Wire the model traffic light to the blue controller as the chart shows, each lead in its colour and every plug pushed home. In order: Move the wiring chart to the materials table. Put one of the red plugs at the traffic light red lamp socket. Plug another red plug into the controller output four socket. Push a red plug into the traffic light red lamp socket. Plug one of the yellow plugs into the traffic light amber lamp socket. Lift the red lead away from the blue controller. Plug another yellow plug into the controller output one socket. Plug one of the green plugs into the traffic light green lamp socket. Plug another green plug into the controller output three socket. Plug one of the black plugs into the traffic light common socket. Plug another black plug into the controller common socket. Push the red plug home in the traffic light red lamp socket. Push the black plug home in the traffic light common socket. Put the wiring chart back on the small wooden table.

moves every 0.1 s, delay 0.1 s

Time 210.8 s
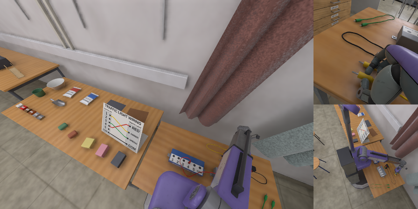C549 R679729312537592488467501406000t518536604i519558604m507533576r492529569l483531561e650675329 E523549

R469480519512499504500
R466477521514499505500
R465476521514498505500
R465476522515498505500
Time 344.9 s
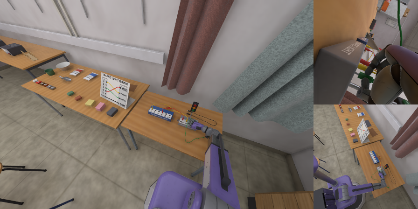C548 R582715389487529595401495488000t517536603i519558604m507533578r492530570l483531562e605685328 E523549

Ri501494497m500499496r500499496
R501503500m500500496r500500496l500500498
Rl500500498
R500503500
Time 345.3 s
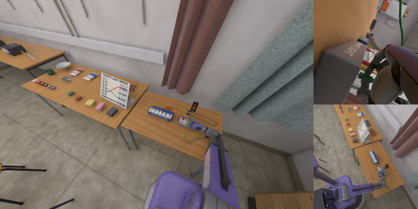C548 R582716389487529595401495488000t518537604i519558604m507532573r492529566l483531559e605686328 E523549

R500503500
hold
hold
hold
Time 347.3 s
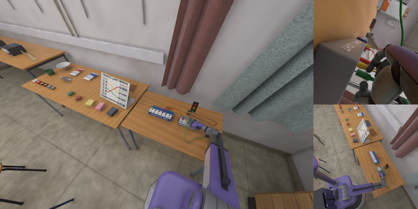C548 R582714390487529595401495488006t518529603i518566605m507535584r492531574l482531567e605685329 E523549

hold
Ri501495499
Ri500495499
Rt499501500
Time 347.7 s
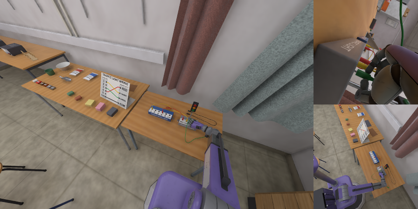C548 R582714390487529595401495488000t518534604i519562604m506536586r492531578l481532571e605685329 E523549

Rt500502500i500501500
Rt500501499i501497498l501501500
R501499500t501506496i502492495m500499497r500499497l501500497
Rt501511494i502486492m501498496r500499496l502499496
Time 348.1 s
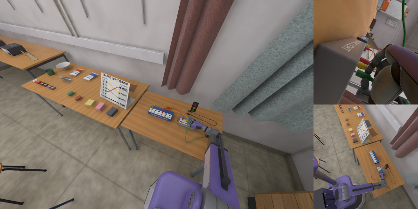C548 R582714390487529595401495488000t518535604i519560604m506536586r492531578l481532571e605685329 E523549

Rt501513493i502486491m501498496r500499496l502499496
Rt501513493i501486491m501498496r500499496l502500496
Rt501514493m500498496r500499496l502500496
Rm500499496r500499496l501499496
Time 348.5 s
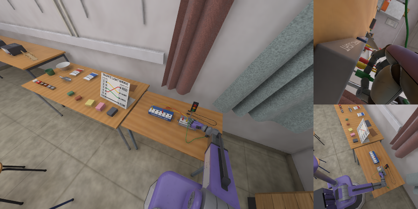C548 R582714391487529595401495488000t518536603i522557603m507534582r492530574l483531566e605684329 E523549

Rm500499496r500499496l501499496
Rm500499496r500499496l500499496
Rm500499496r500499496
Rm500499496r500499496l500500498
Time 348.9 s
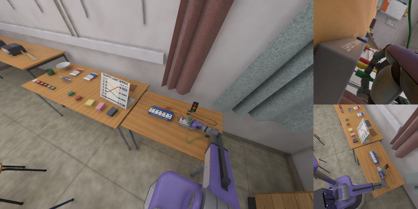C548 R582714390487529595401495488000t518537604i520558603m507532577r492529570l484530561e605684329 E523549

hold
R501501499m500500497r500500497l501501498
hold
R500502500
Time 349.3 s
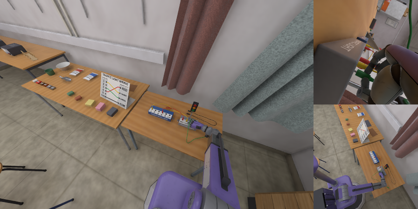C548 R582714390487529595401495488000t518537604i520558603m507531572r492528566l483530558e605685329 E523549

R500503500i502486491m500501498r500501498
hold
R501503499
R501503500
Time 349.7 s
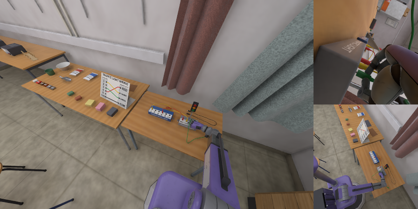C548 R582715390487529595401495488000t516537604i519558603m507532570r493529565l484531557e605685329 E523549

hold
R501504500
hold
R501504501
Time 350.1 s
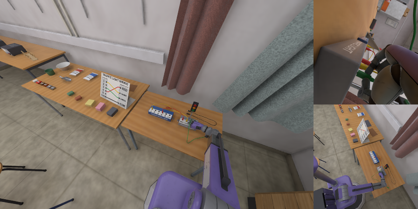C548 R582715390487529595401495488000t516537604i519558603m507532570r493529565l484531557e605685329 E523549

R501504501
R501505501
hold
R501504501
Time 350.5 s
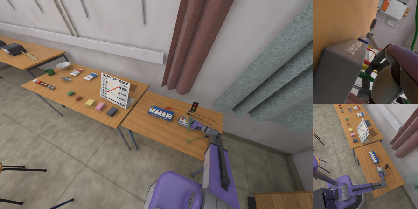C548 R582716390487529595401495488000t516537604i519558603m507532570r493529565l484531557e606686329 E523549

hold
hold
R501501500
R501500500
R501498500
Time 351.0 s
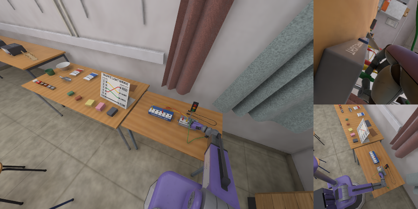C548 R582716390487529595401495488000t516537604i519558603m507532570r493529565l484531557e606686329 E523549

R501497500
R501496501
R501495501
R501495500
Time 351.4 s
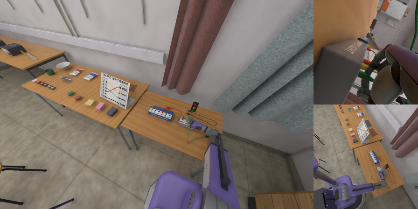C548 R582715390487529595401495488000t518537604i519558603m507532570r493529565l484531557e605685329 E523549

hold
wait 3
R500499499
hold
hold
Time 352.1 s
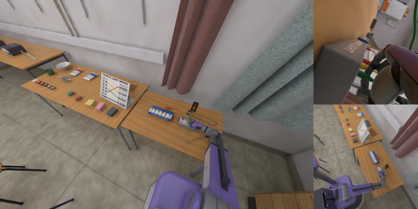C548 R582715390487529595401495488000t518537604i519558603m507532570r493529565l484531557e605685329 E523549

hold
Rt501512492i503487492r499500498
Rt500506497i501494497r500500499
Rt500499500i500501500r501500500
Rr501500500
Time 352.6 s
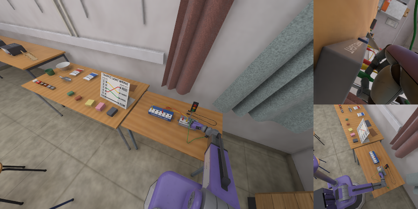C548 R582715390487529595401495488000t518537604i519558604m507532570r492529564l484531556e605686329 E523549

Rt500499500
Rt500499500i500500499r499500500
Rt500498499i500501500
Rt499494501i499506501m500500503r499500502l500500502
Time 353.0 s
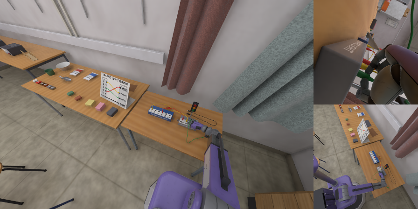C548 R582715390487529595401495488000t518535605i519560604m507532570r493529565l484531557e605685329 E523549

Rt499492501i498508502m500502506r499501506l499500506
Rt500495500i499507501m500502510l499501510
Rt500499499i499502500m500501505l499501507
Rm499500507r500501503l500500503
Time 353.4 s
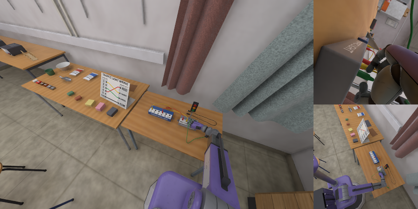C548 R582715390487529595401495488008t517528605i518567605m507534576r492529570l483531562e605685329 E523549

Ri500499500m499502507r500501503l500501502
R501498496m499502507l500501502
R502496491m500501503r499501503l500501504
R503496485m500501503r499501503l500501502
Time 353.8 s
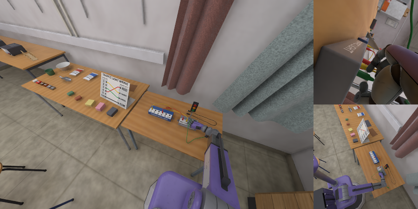C548 R582715390487529595401495488007t517529604i518567605m506535584r492530574l482532566e605685329 E523549

R505496481l500501502
R510494479r500500502l500500502
R515491480r500500501
R518487483l500500501
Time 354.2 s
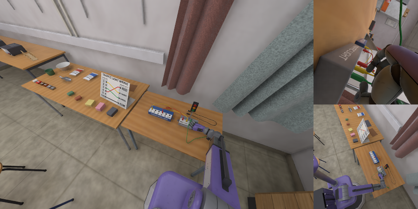C548 R584713383487529595401495488007t517529604i518567605m506536587r491531577l482533568e607684323 E523549

R520483487l500500501
R515486492l500500501
R508493496
hold
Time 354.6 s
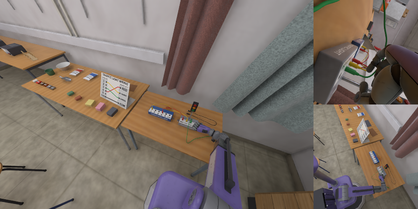C548 R591708378487529595401495487007t517529604i518567605m506536587r491531578l482532570e612679318 E523549

hold
hold
R503499499499498497500i500499500
R506500497497496494500
R509500496495493490500
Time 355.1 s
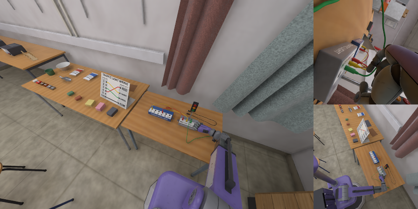C548 R592708378486529595401496487007t517529604i518567605m506536587r491531578l481532570e613678318 E523549

R511501495493490488500
R513500495492489486500
R515500494491489486500
R514500494491489486500
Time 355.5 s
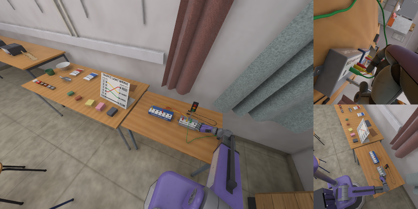C548 R596709376481539590404509475007t517529604i518567605m506536587r491531578l481532570e617672322 E523549

R514500495491489486500
R513500495491489486500
R513499495491490485500
R513500494491490485500
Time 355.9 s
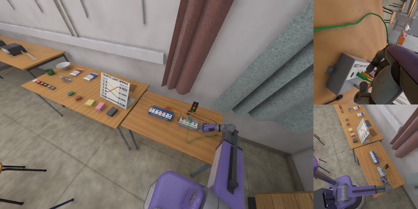C548 R601710374477553581412523459007t517529604i518567605m506536587r491531578l481532570e621664327 E523549

R513500495491489486500
R514500495491489486500
R513499495491489486500
R513499495491490486500
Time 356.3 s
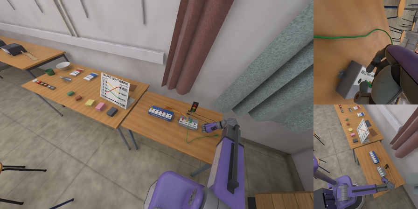C548 R606710371477566571424534444007t517529604i518567605m506536587r491531578l481532570e622658334 E523549

R513499495491490486500
R513500496491489486500
R512500496491489486500
R512500496491489486500
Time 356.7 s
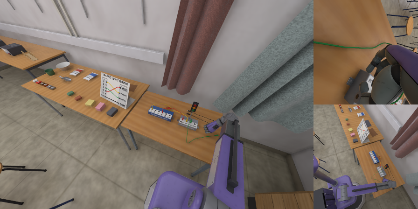C548 R612711369481578560440539430007t517529604i518567605m506536587r491531578l481532570e621652340 E523549

R512500495491490485500
R512499495490489485500
R512499495490489486500
R513500496491489486500
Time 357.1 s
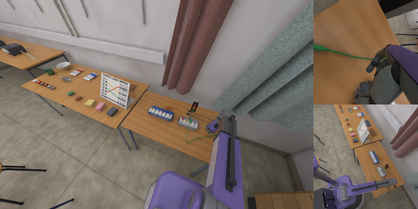C548 R617711367489587547459540418007t517529604i518567605m506536587r491531578l481532570e617650346 E523549

R513500496491490486500
R513500495491490485500
R512500496490489486500
R512500496490489486500
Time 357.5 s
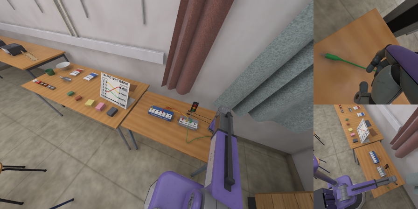C548 R622711365500593536478535409007t517529604i518567605m506536587r491531578l481532570e613649352 E523549

R511500496491489486500
R511500496491490486500
R512500496491490486500
R512500496490490486500
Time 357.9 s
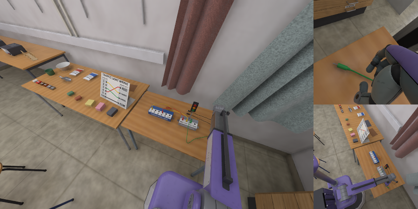C548 R627712364513596525498525403007t517529604i518567605m506536587r491531578l481532570e607651356 E523549

R512500495490489486500
R512500495490489486500
R512500496491490486500
R510500497493492488500
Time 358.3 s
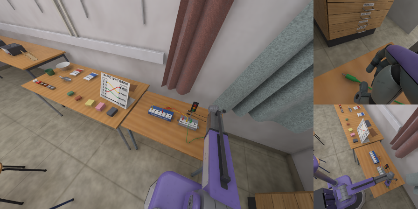C548 R633712362528595515516511402007t517529604i518567605m506536587r491531578l481532570e601655359 E523549

R507500497495494491500
R504500498497496495500
hold
hold
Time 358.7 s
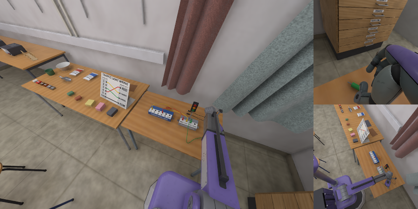C548 R636712361538592511525501403007t517529604i518567605m506536587r491531578l481532570e598660359 E523549

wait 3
R500500498
hold
R500500498
hold
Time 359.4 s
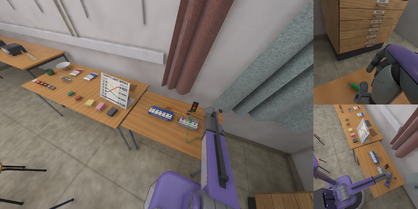C548 R636712361539592511526501403007t517529604i518567605m506536587r491531578l481532570e597660359 E523549

hold
R502505498500501500500
R503511497500503500500
R505519496500505500500
R506525496499506500500
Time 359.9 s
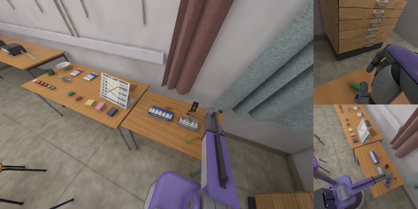C548 R637714360539592510524500403007t517529604i518567605m506536587r491531578l481532570e598662359 E523549

R506529496499505500500
R505529497500504500500
R503524497500503500500
R501517498
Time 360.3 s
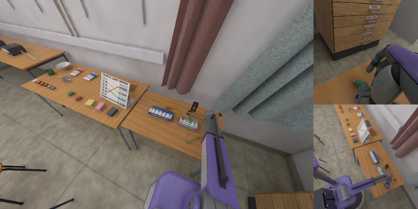C548 R639725359540592507517500402007t517529604i518567605m506536587r491531578l481532570e602671361 E523549

R500509499
R500503499
hold
hold
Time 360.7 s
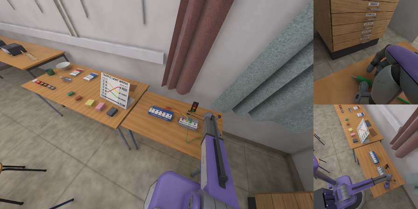C548 R639730359540592506516499401007t517529604i518567605m506536587r491531578l481532570e602676361 E523549

R500500500500499500500
R501502500498498500500
R501505500497498500500
R500505500
R500505499
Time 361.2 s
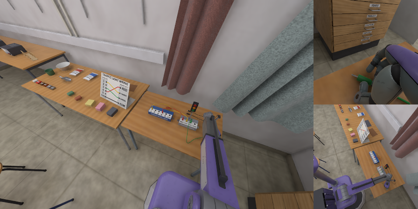C548 R639731359540592505518497402007t517529604i518567605m506536587r491531578l481532570e602677362 E523549

R500504499
R500503499
R500502499
R500501499
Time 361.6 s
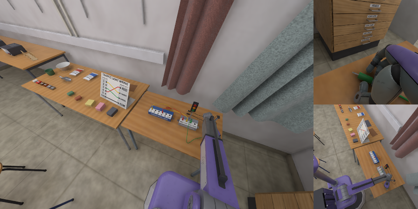C548 R639732359540592504518497402007t517529604i518567605m506536587r491531578l481532570e602679362 E523549

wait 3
R500500499
hold
hold
Rt500503500i501497499
Rt500505500i501495499
hold
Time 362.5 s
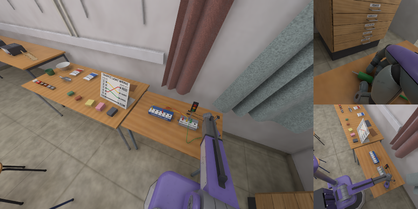C548 R639733359540592504518497402005t518530604i518565605m506536587r491531578l481532570e602679362 E523549

R501500499i501495499
Ri500495499
Rt499501500
Rt500502500i500496499
